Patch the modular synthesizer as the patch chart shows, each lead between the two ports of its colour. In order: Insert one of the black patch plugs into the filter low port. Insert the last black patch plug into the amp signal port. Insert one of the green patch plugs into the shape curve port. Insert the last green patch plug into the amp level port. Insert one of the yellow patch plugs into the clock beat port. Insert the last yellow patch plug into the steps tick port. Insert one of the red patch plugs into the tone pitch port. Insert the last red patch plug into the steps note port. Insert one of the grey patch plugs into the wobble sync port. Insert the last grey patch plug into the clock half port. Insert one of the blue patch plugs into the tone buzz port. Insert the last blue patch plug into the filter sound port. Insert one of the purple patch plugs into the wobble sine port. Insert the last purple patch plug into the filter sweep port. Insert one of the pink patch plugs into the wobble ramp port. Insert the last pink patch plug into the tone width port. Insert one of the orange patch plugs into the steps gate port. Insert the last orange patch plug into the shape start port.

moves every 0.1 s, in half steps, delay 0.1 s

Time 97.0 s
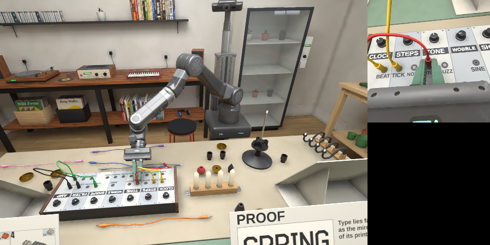C530 R449647393505562422400499493010e506553475

R504504499
hold
hold
R504510499
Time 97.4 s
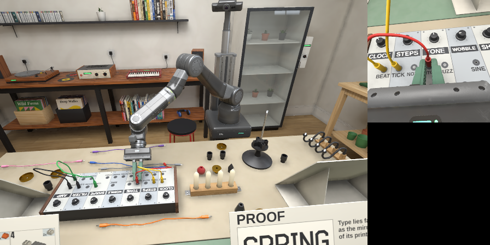C530 R449647393505562422400499493010e506553475

R506518499
R505522497
R507524496
R507524496
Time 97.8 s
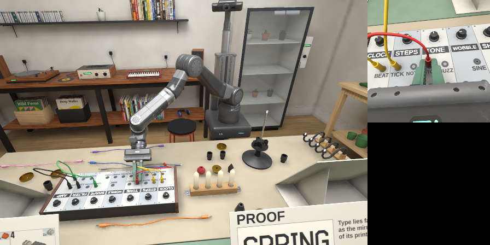C530 R449649393505562421400499493010e506554475

R508522498
hold
hold
R508518498
R508512498
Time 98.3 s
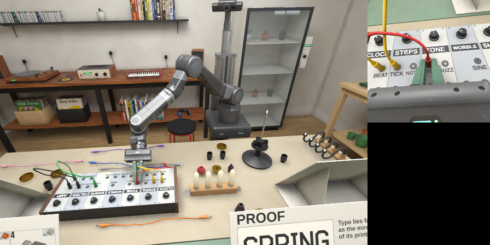C530 R449649393505561421400499493010e506554475

hold
hold
R508512498504498499516
hold
hold
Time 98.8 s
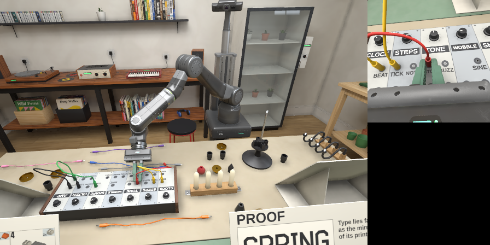C530 R449649393505561421400499493010e506554475

hold
R502506498
hold
R499498506
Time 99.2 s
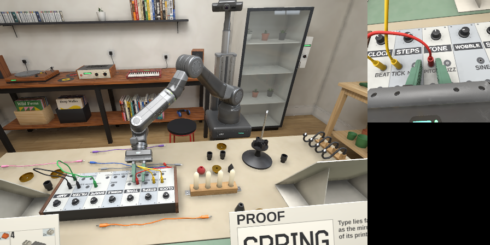C530 R450650393506562422400500492026e506554474

R497480523
R496460538504500499500
R499448545512500499500
R511458541527500502500
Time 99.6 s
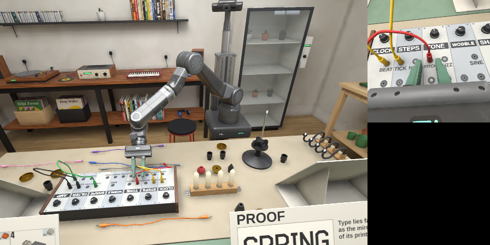C530 R449644399506564423400500493026e508547480

R525480530546502503500
R538498516560504504500
R548508512564504505500
R564510511566504504500
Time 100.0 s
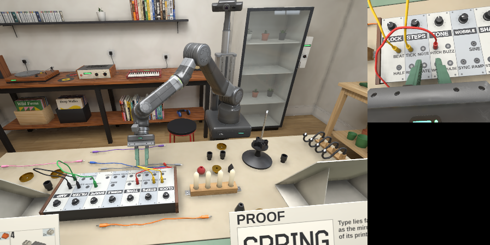C530 R456639406503587450400501494026e520541475

R586510510566504504500
R596504510566504504500
R591494514568506502500
R576490513568506502500
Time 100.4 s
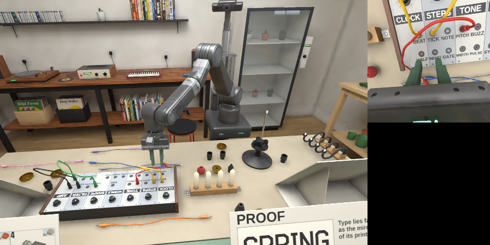C530 R474640409500600497400500498026e532543464

R564494511566504500500
R551506510555504501500
R536522507539504500500
R523526503522502499500
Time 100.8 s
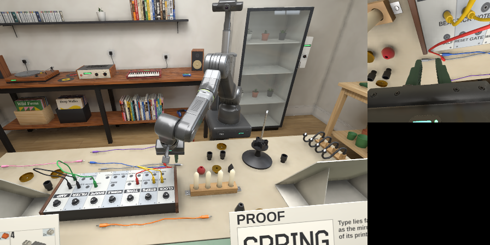C530 R487639413500592539400500501026e536554452

R508516500510500500500
R503506495
hold
hold
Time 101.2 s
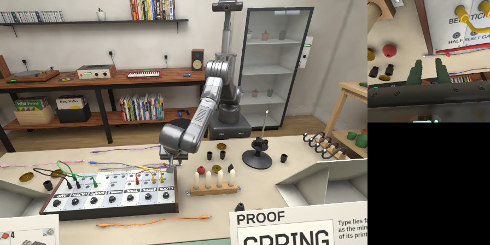C530 R489642413501589546400500502026e537556450

hold
hold
hold
R501504494
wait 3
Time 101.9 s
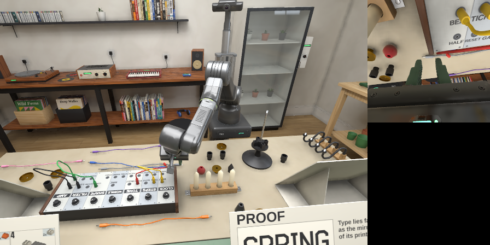C530 R489642413501589546400500502026e537557450

R492492510500492500500
R481486525498484500500
R466498544494472499500
R455520557492464500500
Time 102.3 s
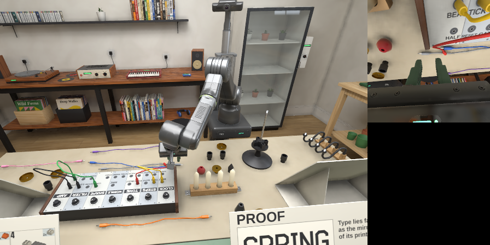C530 R485641419496590543401500489026e536551455

R450534562492460500500
R453542557493462497500
R466548540496474499500
R482546522498486500500
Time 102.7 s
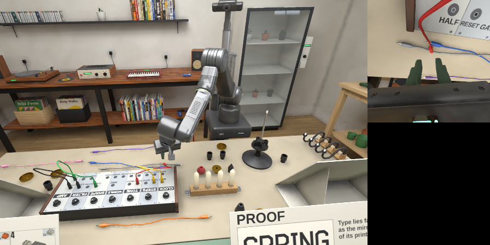C530 R475649432487592536407500464026e532545461

R495530507
hold
hold
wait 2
R490520519496498499494
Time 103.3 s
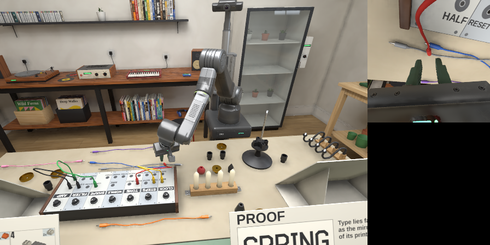C530 R474653433485592536408500462026e532546461

R479538537493498497500
R482544532493498497500
R491542516
R500532500
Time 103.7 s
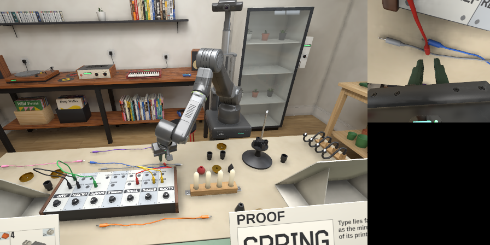C530 R471660440487594531408500460020e527547463

R505520485
R509510476
R509506476
R507504484
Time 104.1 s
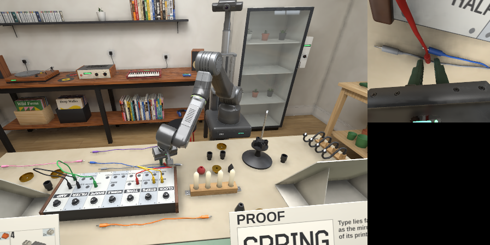C530 R472664437486594531408500460020e528549460

hold
hold
hold
hold
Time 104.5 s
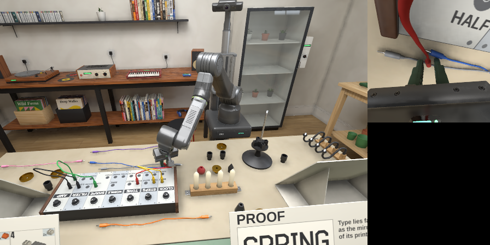C530 R472664436486594531408500460020e528549460

hold
R500500498
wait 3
R499504496500500500480
hold
